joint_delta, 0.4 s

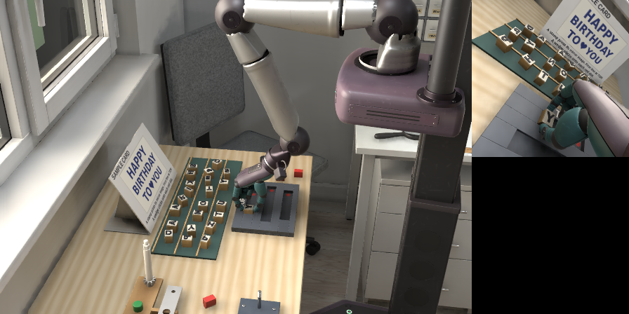R joints -3 92 1 114 -3 -63 -4, 366 51 23, 0 0 -100, 99 15 0, 11, tips 16 28 123, 16 66 124, 7 44 71, -10 40 63, -21 39 57. Torso joints 909. Base. Camera 11 1352 986, 25 -82 -51, -96 -29 0

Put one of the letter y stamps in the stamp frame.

R500490500511501498500516t499488502i499510502m500500503r500500502l500500503 B500500500
